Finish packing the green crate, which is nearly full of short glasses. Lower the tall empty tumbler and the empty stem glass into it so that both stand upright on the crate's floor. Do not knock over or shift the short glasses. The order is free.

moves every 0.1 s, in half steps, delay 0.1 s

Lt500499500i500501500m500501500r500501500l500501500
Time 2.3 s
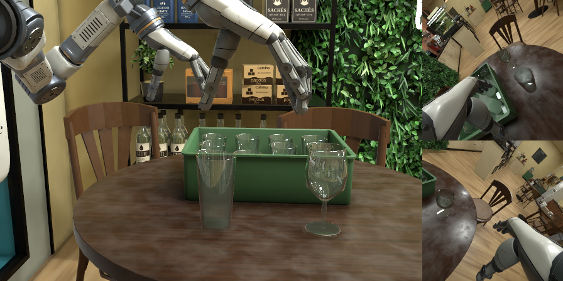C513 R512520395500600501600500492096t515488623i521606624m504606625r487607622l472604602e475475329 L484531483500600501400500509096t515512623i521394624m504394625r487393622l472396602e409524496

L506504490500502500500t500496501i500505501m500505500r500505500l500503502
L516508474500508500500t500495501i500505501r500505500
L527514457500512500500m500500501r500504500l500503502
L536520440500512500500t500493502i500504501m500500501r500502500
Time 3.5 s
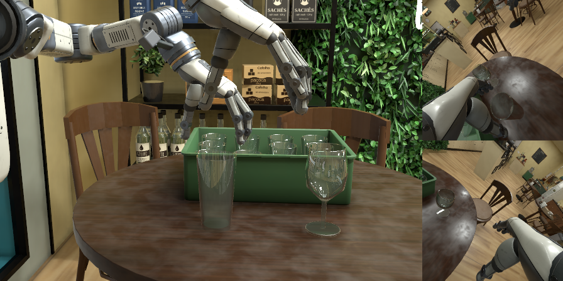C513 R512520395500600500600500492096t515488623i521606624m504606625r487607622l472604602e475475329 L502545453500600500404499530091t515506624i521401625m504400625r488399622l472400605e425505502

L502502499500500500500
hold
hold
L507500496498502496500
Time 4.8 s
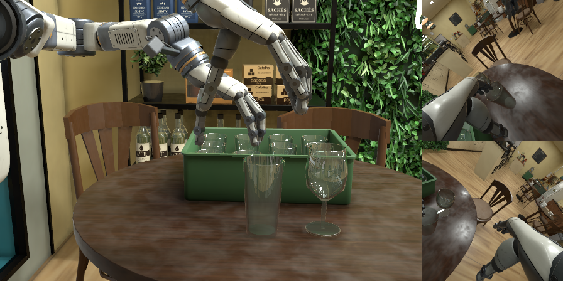C513 R512520395500600501600500492096t515488623i521606624m504606625r487607622l472604602e475475329 L507546450508600497407509536091t515506624i521401625m504400625r488399622l472400605e428502502

L512500493509518495500
L519502488513526495500
L526502484514528497500
L530500484514528497500
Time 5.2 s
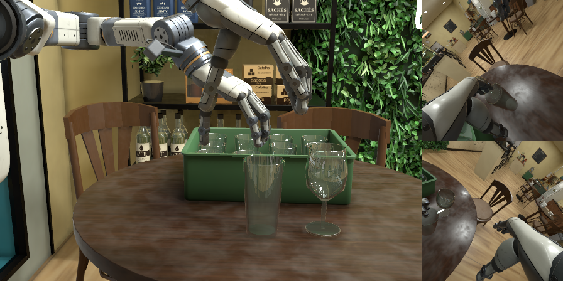C513 R512520395500600500600500492096t515488623i521606624m504606625r487607622l472604602e475475329 L510546449511599502412509547091t515506624i521401625m504400625r488399622l472400605e431496502

L534500482513528495500
L532500483512526493500e541462483
L528500485512528493500
L522500486513528495500
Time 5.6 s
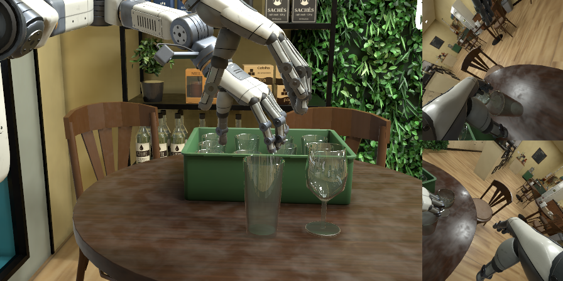C513 R512520395500600500600500492096t515488623i521606624m504606625r487607622l472604602e475475329 L518546445515598510426505567091t515506624i521401625m504400625r488399622l472400605e443483498

L519500488515528494500
L512500493509520495500
L505500497504508498500
hold
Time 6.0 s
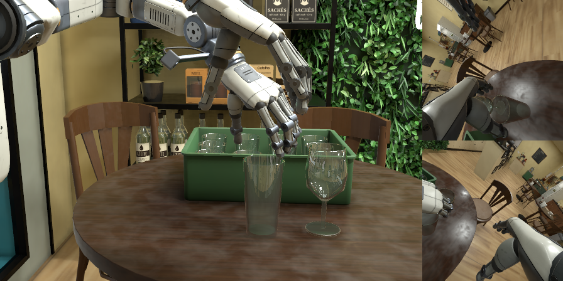C513 R512520395500600500600500492096t515488623i521606624m504606625r487607622l472604602e475475329 L521546443521597516438501578091t515506624i521401625m504400625r488399622l472400605e447480495

hold
L500504500t500499500i500501500m500502500r500501500l500501500
L502518504t500495501i500502500r500503500l500502501
L505532506t500489502i500505501m500503501
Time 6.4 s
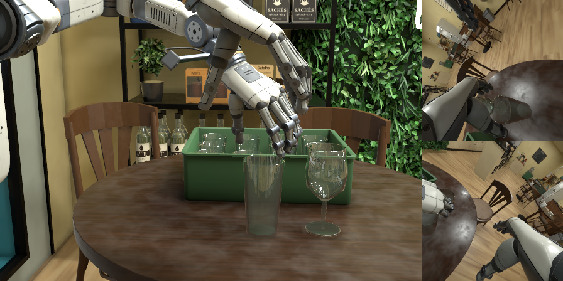C513 R512520395500600501600500492096t515488623i521606624m504606625r487607622l472604602e475475329 L522546443521596516438501579090t515506624i521401625m504401625r488400622l472401605e448479495

L508542507501500502500t500496500i500502500m500501500
L507542505t500494501i500504501m500502500
L506536503t500503500i500499500m500501500
L504526503t500505499
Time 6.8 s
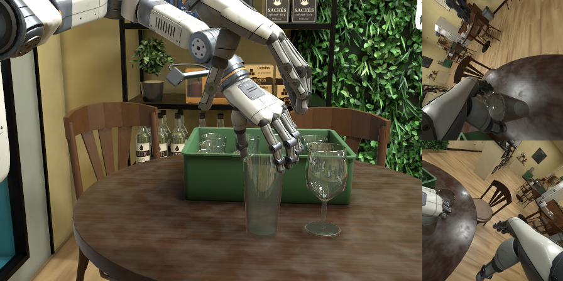C513 R512520395500600500600500492096t515488623i521606624m504606625r487607622l472604602e475475329 L523554444520597516438500579079t515498625i521405626m504403625r488402622l472402606e451480494

L501514502i500498499m500499500
L500504500
hold
Lt500494500i500505500m500506500r500506500l500504502
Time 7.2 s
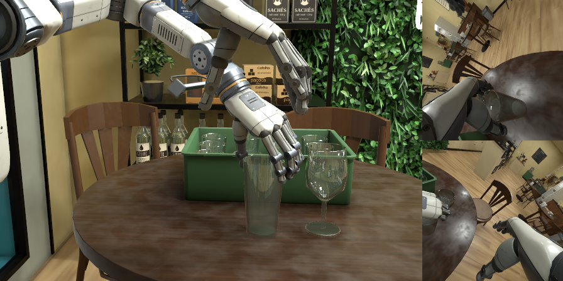C513 R512520395500600501600500492096t515488623i521606624m504606625r487607622l472604602e475475329 L523558445520597516438500579085t515503624i521404625m504403625r488402622l472402606e452481493

Lt500488500i500513500m500512500r500512500l501509503
Lt500488500i500512500m500512500r500512500l501510503
Lt500493500i500505500m500507500r500506500l500507502
Lt500497500i500499500m500498500r500502500
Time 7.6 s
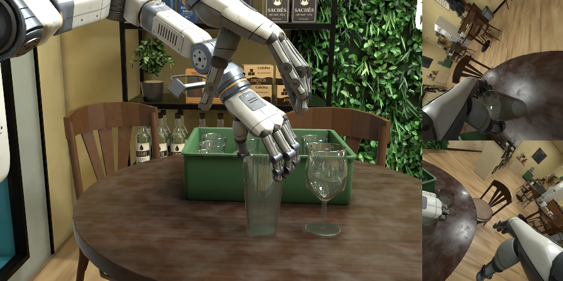C513 R512520395500600501600500492096t515488623i521606624m504606625r487607622l472604602e475475329 L523558445520597516438500579066t515494624i521414625m504413625r488414622l473412609e452481493

Lt500490500i500502500m500499499l500501500
Lt500484499i500506500m500502499
Lt500485500m500504500
Lt501483499i499512500m500509500r500505500l500504500
hold
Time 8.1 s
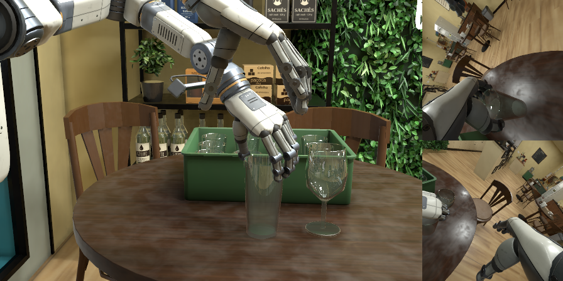C513 R512520395500600501600500492096t515488623i521606624m504606625r487607622l472604602e475475329 L523558445520597516438500579064t515491625i521413625m504412625r488415622l473414609e452481493

hold
L500488500
L500474500498498501500
L500454500500492500500
